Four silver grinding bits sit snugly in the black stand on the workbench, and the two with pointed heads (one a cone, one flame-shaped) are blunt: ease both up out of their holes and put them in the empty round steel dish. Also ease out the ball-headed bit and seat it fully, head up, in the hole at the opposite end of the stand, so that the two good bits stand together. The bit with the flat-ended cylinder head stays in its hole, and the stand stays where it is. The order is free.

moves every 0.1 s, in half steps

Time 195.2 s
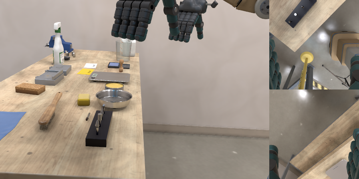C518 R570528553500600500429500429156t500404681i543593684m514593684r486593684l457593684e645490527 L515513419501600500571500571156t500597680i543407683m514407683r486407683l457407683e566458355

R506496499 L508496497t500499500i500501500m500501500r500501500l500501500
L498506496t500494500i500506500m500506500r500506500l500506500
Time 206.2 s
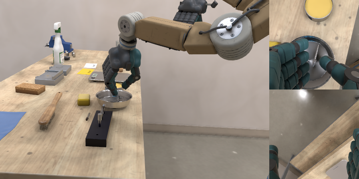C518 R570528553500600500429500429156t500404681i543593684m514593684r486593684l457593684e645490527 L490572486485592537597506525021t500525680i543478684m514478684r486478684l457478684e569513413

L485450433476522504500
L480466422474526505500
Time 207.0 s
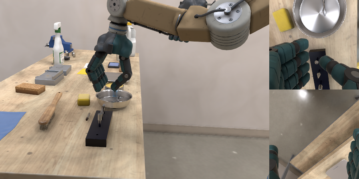C518 R570528553500600500429500429156t500404681i543593684m514593684r486593684l457593684e645490527 L482564457485599507598516487021t500525680i543478684m514478684r486478684l457478684e562505406

L490518439478518504500
L496512464488510503500
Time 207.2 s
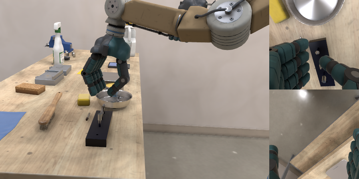C518 R570528553500600500429500429156t500404681i543593684m514593684r486593684l457593684e645490527 L480567448484599498596515475021t500525680i543478684m514478684r486478684l457478684e563505406

hold
hold
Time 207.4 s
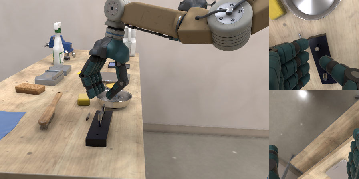C518 R570528553500600500429500429156t500404681i543593684m514593684r486593684l457593684e645490527 L479568446483599497595515474021t500525680i543478684m514478684r486478684l457478684e563506405

hold
L504516502
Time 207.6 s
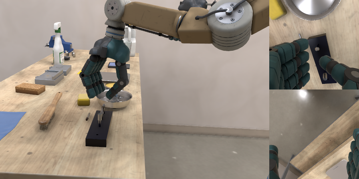C518 R570528553500600500429500429156t500404681i543593684m514593684r486593684l457593684e645490527 L479568446483599497595515474021t500525680i543478684m514478684r486478684l457478684e563506405

L504538500
L504544500
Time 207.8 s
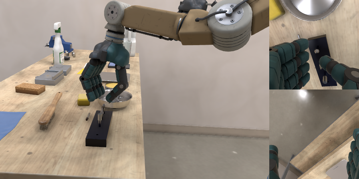C518 R570528553500600500429500429156t500404681i543593684m514593684r486593684l457593684e645490527 L479572446483599497595515474021t500525680i543478684m514478684r486478684l457478684e563507406

L504536502
L504524500
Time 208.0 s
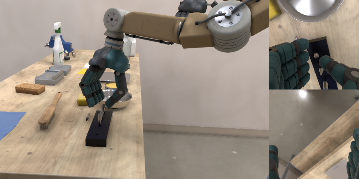C518 R570528553500600500429500429156t500404681i543593684m514593684r486593684l457593684e645490527 L479577446484599497595515474021t500525680i543478684m514478684r486478684l457478684e564507408

L506516499
L508506499
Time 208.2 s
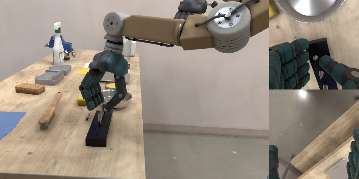C518 R570528553500600500429500429156t500404681i543593684m514593684r486593684l457593684e645490527 L479579446483599497595515474021t500525680i543478684m514478684r486478684l457478684e564508409

hold
hold
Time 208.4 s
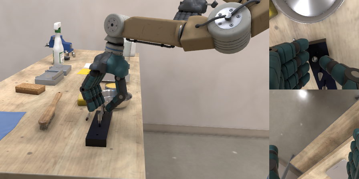C518 R570528553500600500429500429156t500404681i543593684m514593684r486593684l457593684e645490527 L479580446483599497595515474021t500525680i543478684m514478684r486478684l457478684e565508409

hold
Lt500497500i500503500m500503500r500503500l500503500
Lt500495500i500506500m500506500r500506500l500506500
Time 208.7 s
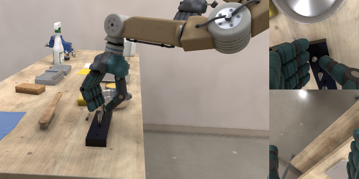C518 R570528553500600500429500429156t500404681i543593684m514593684r486593684l457593684e645490527 L479580446483599497595515474019t500524680i543479684m514479684r486479684l457479684e565508409

Lt500495500
Lt500495500i500506500m500506500r500506500l500506500
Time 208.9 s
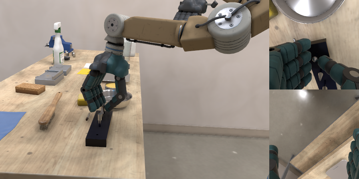C518 R570528553500600500429500429156t500404681i543593684m514593684r486593684l457593684e645490527 L479580446483599497595516474012t500522680i543483684m514483684r486483684l457483684e565508409

Lt500495500i500506500m500506500r500506500l500506500
Lt500495500i500506500m500506500r500506500l500506500
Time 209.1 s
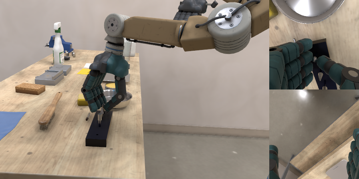C518 R570528553500600500429500429156t500404681i543593684m514593684r486593684l457593684e645490527 L479580446483599497595516474007t500519680i543487684m514487684r486487684l457487684e565508409

Lt500495500i500506500m500506500r500506500l500506500
Lt500498499i500501499m500501499r500501499l500501499
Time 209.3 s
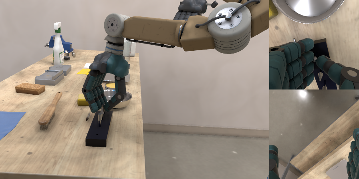C518 R570528553500600500429500429156t500404681i543593684m514593684r486593684l457593684e645490527 L479580446483599497595516474004t500519681i543489684m514489684r486489684l457489684e565508409

Lt500493496i500502498m500502498r500502498l500502498
Lt500488495i500504498m500504498r500504498l500504498
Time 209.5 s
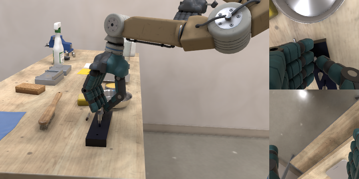C518 R570528553500600500429500429156t500404681i543593684m514593684r486593684l457593684e645490527 L479580446483599497595515474003t500518680i543489683m514489683r486489683l457489683e565508409

Lt500487494i500505498m500505498r500505498l500505498
hold
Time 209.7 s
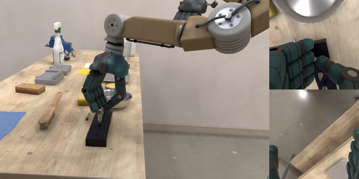C518 R570528553500600500429500429156t500404681i543593684m514593684r486593684l457593684e645490527 L479580446483599497595515474002t500517680i543489683m514489683r486489683l457489683e565508409

Lt500488495i500505498m500505498r500505498l500505498
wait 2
L504480498
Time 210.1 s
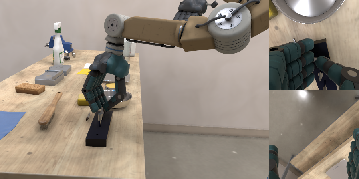C518 R570528553500600500429500429156t500404681i543593684m514593684r486593684l457593684e645490527 L479580446483599497595516474002t500517679i543489683m514489683r486489683l457489683e565508409

L504468498
L504458498
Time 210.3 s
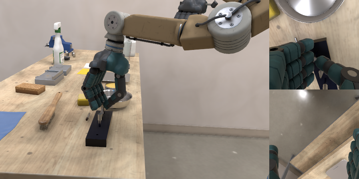C518 R570528553500600500429500429156t500404681i543593684m514593684r486593684l457593684e645490527 L479577446483598497595516474002t500517679i543489683m514489683r486489683l457489683e564508408

L505450493500496502500
L508436475503488506500
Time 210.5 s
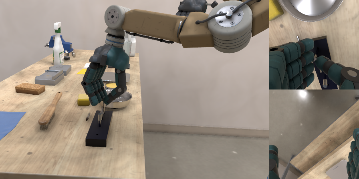C518 R570528553500600500429500429156t500404681i543593684m514593684r486593684l457593684e645490527 L479572446482598497595516475002t500517679i543489683m514489683r486489683l457489683e564507406

L512428455507480511500
L513436432509474513500
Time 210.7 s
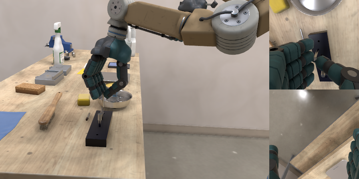C518 R570528553500600500429500429156t500404681i543593684m514593684r486593684l457593684e645490527 L480565442478598498596521482002t500517679i543489683m514489683r486489683l457489683e565507397

L514452418509470513500
L513470412509470513500
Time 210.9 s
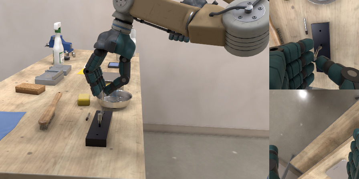C518 R570528553500600500429500429156t500404681i543593684m514593684r486593684l457593684e645490527 L481561436474597498596525490002t500517679i543489683m514489683r486489683l457489683e566505385

L513488412510470515500
L514508414510470515500
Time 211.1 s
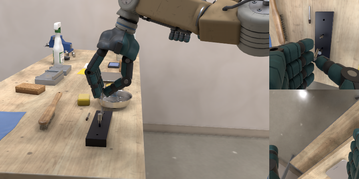C518 R570528552500600500429500429156t500404681i543593684m514593684r486593684l457593684e645490527 L482558424468595498594533505002t500517679i543489683m514489683r486489683l457489683e569502374

L514526416507472513500
L513544432507476513500
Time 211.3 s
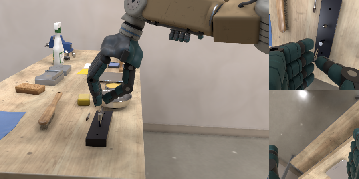C518 R570528553500600500429500429156t500404681i543593684m514593684r486593684l457593684e645490528 L483561415463593497591537516002t500517679i543489683m514489683r486489683l457489683e573500365

L511554451507480511500
L509550473505486508500
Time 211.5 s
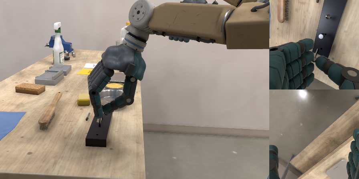C518 R570528553500600500429500429156t500404681i543593684m514593684r486593684l457593684e645490528 L483566410460591497589540523002t500517679i543489683m514489683r486489683l457489683e577502361

L505538491
L504518500
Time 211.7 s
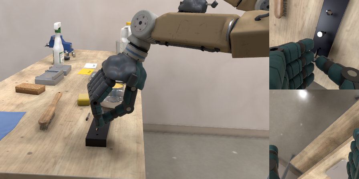C518 R570528552500600500429500429156t500404681i543593684m514593684r486593684l457593684e645490528 L484572408458591497587541527002t500517679i543489683m514489683r486489683l457489683e579504361

hold
hold
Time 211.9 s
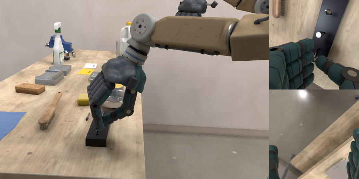C518 R570528553500600500429500429156t500404681i543593684m514593684r486593684l457593684e645490528 L484574408458591497587541527002t500517679i543489683m514489683r486489683l457489683e580505361

hold
L504496500
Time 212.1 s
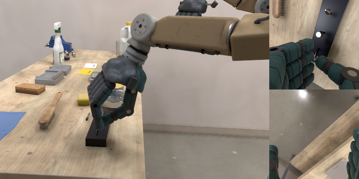C518 R570528553500600500429500429156t500404681i543593684m514593684r486593684l457593684e645490527 L484573408458591497587541527002t500517679i543489683m514489683r486489683l457489683e580505361

L502500500
L500504500
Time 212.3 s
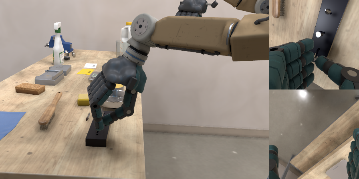C518 R570528553500600500429500429156t500404681i543593684m514593684r486593684l457593684e645490527 L484574408458591497587541527002t500517679i543489683m514489683r486489683l457489683e580505361

L500504500
L504500500
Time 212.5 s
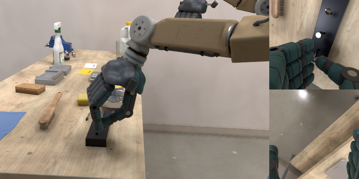C518 R570528553500600500429500429156t500404681i543593684m514593684r486593684l457593684e645490528 L483575408458591497587541527002t500517679i543489683m514489683r486489683l457489683e580506362

L506498499
L506496495
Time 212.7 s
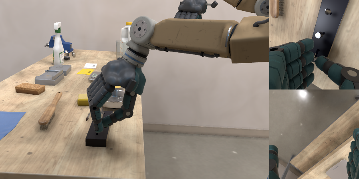C518 R570528553500600500429500429156t500404681i543593684m514593684r486593684l457593684e645490528 L484575408458591497587541527002t500517679i543489683m514489683r486489683l457489683e580506362

L506496495
L508496497
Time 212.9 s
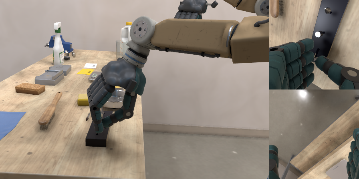C518 R570528553500600500429500429156t500404681i543593684m514593684r486593684l457593684e645490528 L484575408458591497587541527002t500517679i543489683m514489683r486489683l457489683e580506362

L508496501
L508496499
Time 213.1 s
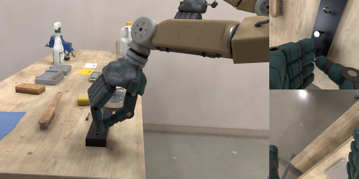C518 R570528553500600500429500429156t500404681i543593684m514593684r486593684l457593684e645490528 L484575408458591497587541527002t500517679i543489683m514489683r486489683l457489683e580506361

L506496497498498498500
L500494498495498490500
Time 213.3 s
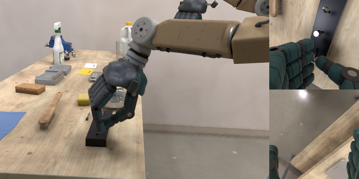C518 R570528553500600500429500429156t500404681i543593684m514593684r486593684l457593684e645490528 L484575408458591496587541527002t500517679i543489683m514489683r486489683l457489683e580506362

L492494503494500482500
L491492507492500481500
